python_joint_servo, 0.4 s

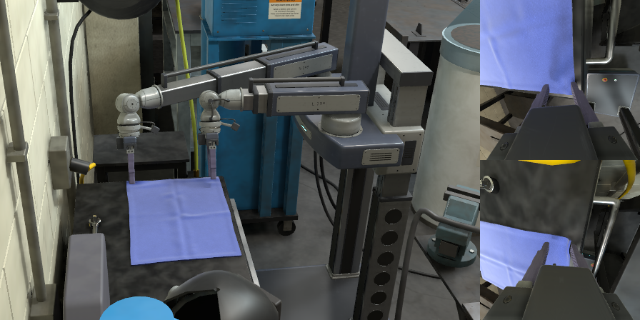R joints -25 178 189 19 -81 23, 745 240 30, 0 36 -93, 0 -93 -36, 44. L joints -2 24 16 -21 -91 2, 489 241 30, 0 36 -93, 0 -93 -36, 44. Torso joints 797. Camera 748 2061 1137, -16 -85 -50, -99 17 4
right.servo_j([-0.436, 0.178, 0.189, 0.334, -1.422, 0.409])
right.gripper.move(0.044)
left.servo_j([-0.036, 0.024, 0.016, -0.369, -1.586, 0.034])
left.gripper.move(0.044)
torso.move(0.797)

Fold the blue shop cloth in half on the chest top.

right.servo_j([-0.366, 0.171, 0.182, 0.555, -1.418, 0.300])
left.servo_j([-0.154, 0.012, 0.004, -0.591, -1.550, 0.186])
